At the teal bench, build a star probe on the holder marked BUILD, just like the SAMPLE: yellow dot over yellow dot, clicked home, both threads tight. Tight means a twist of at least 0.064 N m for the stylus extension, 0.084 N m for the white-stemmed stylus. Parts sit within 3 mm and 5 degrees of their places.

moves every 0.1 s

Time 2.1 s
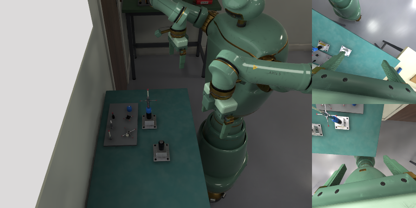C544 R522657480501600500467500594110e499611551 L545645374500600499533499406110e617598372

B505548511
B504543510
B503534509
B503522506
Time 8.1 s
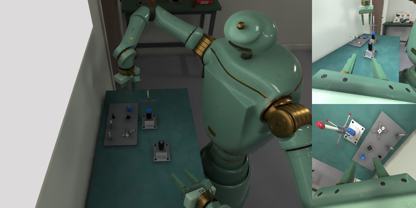C544 R467686456500600501426500433052e491615522 L517693361449522583585527545044e619685314

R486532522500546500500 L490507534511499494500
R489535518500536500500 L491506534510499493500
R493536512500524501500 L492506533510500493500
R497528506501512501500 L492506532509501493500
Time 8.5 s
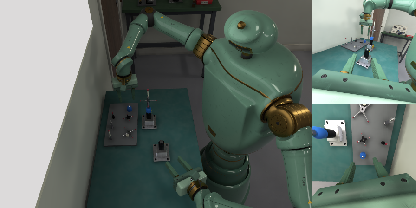C544 R463701463500600501403500474052e490624527 L513696376450513586587510549044e613693319

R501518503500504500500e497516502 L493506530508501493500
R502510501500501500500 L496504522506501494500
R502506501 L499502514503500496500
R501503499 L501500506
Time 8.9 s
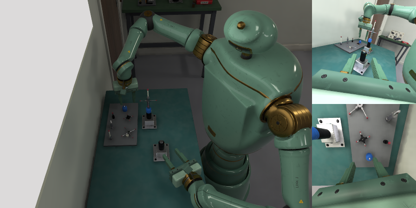C544 R463706463500600501403500476052e489629528 L511698384452511587588500548044e609697321

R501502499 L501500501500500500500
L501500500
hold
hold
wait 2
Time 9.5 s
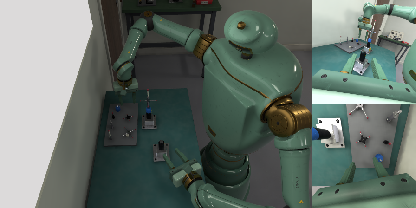C544 R463706463500600501403500476052e489629527 L512698384452511587588500548044e609697322

R491499501500504500500
R481499501500508500500
R475498500500510500500
R474498499500510500500
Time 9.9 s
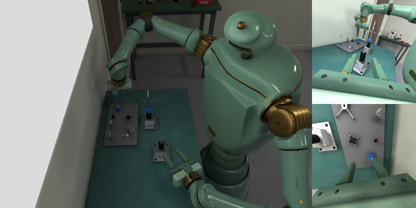C544 R455706463500600501401501487052e488629525 L512698384452511587588500548044e609697322

R479498499500508501500
R485498499500506501500
R493499500
R498501500
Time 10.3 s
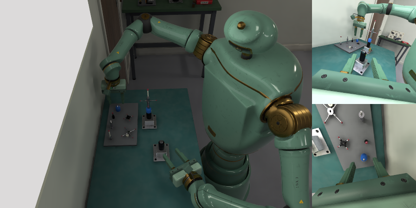C544 R449705463500600501400500494052e486630522 L512698384452511587588500548044e609697322

R500502500
R500502500
hold
hold
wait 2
